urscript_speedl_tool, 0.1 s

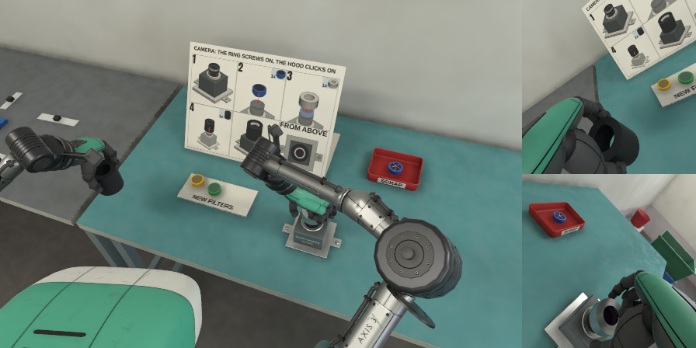R 71 739 500, 0 100 1, 99 0 -10, 43, tips 15 7 124, 15 87 126, 6 44 72, -10 41 61, -21 39 57. L -392 664 569, 0 100 0, -18 0 -98, 49, tips 15 -13 124, 23 -78 126, 6 -77 126, -10 -43 56, -22 -42 51. Camera 1636, -5 77 64, 100 6 0

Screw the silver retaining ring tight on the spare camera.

speedl(in_tool([0.004, -0.001, 0.004, 0.00, 0.00, -0.26]), a=5) # right
rq_move(141) # right
set_thumb([0.000, 0.000, 0.000]) # right
set_index([0.000, 0.000, 0.000]) # right
set_middle([0.000, 0.000, 0.000]) # right
set_ring([0.000, 0.007, 0.017]) # right
set_little([0.000, 0.000, 0.000]) # right
speedl(in_tool([0.000, 0.000, 0.000, 0.00, 0.00, 0.00]), a=5) # left
rq_move(164) # left
set_thumb([0.000, 0.000, 0.000]) # left
set_index([0.000, 0.000, 0.000]) # left
set_middle([0.000, 0.000, 0.000]) # left
set_ring([0.000, 0.000, 0.000]) # left
set_little([0.000, 0.000, 0.000]) # left
